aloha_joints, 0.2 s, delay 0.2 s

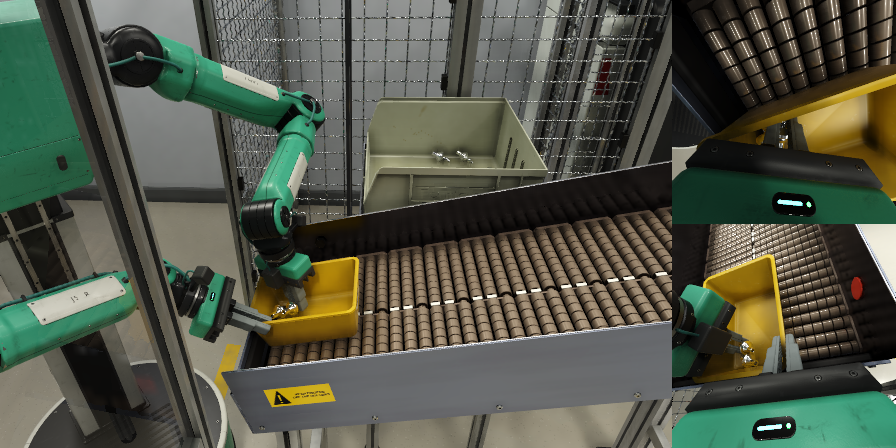R joints 66 1 -113 98 -2 -51 -83, 463 245 914, 53 67 -52, 72 -68 -14, 7. L joints 12 61 -43 124 -143 86 154, 416 356 865, 17 16 -97, 95 22 20, 11. Torso joints 754. Camera 1041 -59 1568, -63 53 -56, 65 76 -2
[0.211, 1.059, -0.744, 2.160, -2.499, 1.494, 2.693, 0.10, 1.149, 0.015, -1.966, 1.710, -0.033, -0.893, -1.449, 0.06, 0.754]

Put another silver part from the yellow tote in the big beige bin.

[0.239, 1.090, -0.703, 2.255, -2.436, 1.581, 2.720, 0.00, 1.150, 0.015, -1.967, 1.711, -0.032, -0.893, -1.451, 0.00, 0.754]
